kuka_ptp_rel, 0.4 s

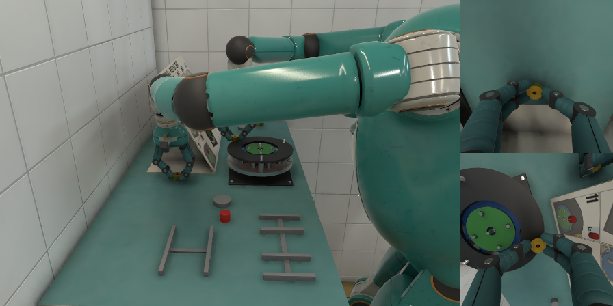R joints 88 36 -64 95 79 -95 64, 472 -32 94, 5 0 -100, 98 20 4, 15, tips 0 -16 144, 12 15 146, -12 17 146. L joints 86 41 -72 69 -93 78 67, 573 123 19, 0 -10 -100, 93 36 -4, 15, tips 0 16 144, 12 -16 146, -12 -17 146. Torso joints 462. Base. Camera 41 829 452, 43 -81 -39, -89 -46 0

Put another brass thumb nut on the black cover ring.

R: PTP_REL {A1 -0.76, A2 -2.71, A3 2.53, A4 -2.62, A5 -1.53, A6 -4.34, A7 49.27}
R: GRIP(0.3)
L: PTP_REL {A1 0.16, A2 0.14, A3 0.06, A4 0.20, A5 -0.01, A6 0.08, A7 0.11}
L: GRIP(0.6)
